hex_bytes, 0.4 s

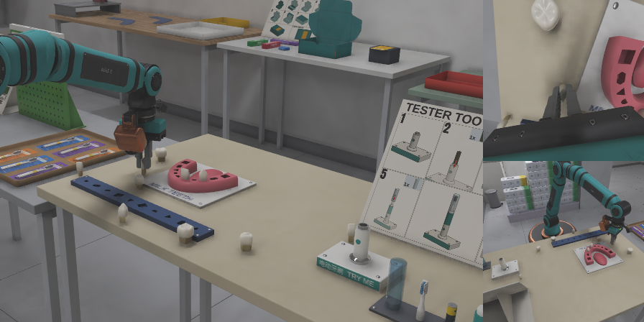R -243 571 1524, 0 100 -1, 97 0 -24, 12. Camera 1404, 1 34 94, 100 -2 0

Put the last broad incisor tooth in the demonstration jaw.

7C584A6007FE816772EAB
